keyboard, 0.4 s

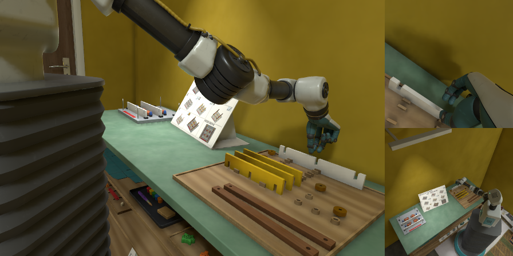R 409 267 771, 0 100 0, 81 0 58, 17, tips 15 31 124, 24 63 125, 7 64 125, -10 40 66, -21 39 59. Base. Camera 1126, 1 27 96, 100 -5 0

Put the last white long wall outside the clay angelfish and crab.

> f2 x1
